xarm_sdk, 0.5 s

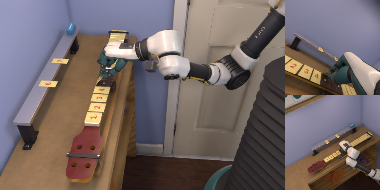R 556 -394 85, 42 -31 -85, 64 -56 52, 0, tips 15 40 124, 17 51 125, 7 44 69, -10 41 61, -22 40 55. Base. Camera 800 279 617, -37 -65 -66, -87 50 0
arm.set_servo_cartesian([555.9, -394.4, 85.0, 148.5, -2.3, 50.2])
arm.set_gripper_position(0)
arm.move_thumb(15.1, 39.5, 124.4)
arm.move_index(16.7, 51.0, 125.4)
arm.move_middle(6.5, 43.8, 68.5)
arm.move_ring(-9.9, 41.1, 60.7)
arm.move_little(-21.8, 39.6, 55.4)
base.move(0.0, 0.0, 0.0)

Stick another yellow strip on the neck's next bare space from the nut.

arm.set_servo_cartesian([550.4, -389.4, 69.0, 166.6, -0.7, 49.7])
arm.set_gripper_position(5)
arm.move_thumb(17.0, 44.6, 122.5)
arm.move_index(16.7, 51.0, 124.4)
arm.move_middle(6.5, 43.8, 68.9)
arm.move_ring(-10.0, 41.2, 60.5)
arm.move_little(-21.5, 39.6, 55.4)
base.move(0.1, -0.2, 0.0)
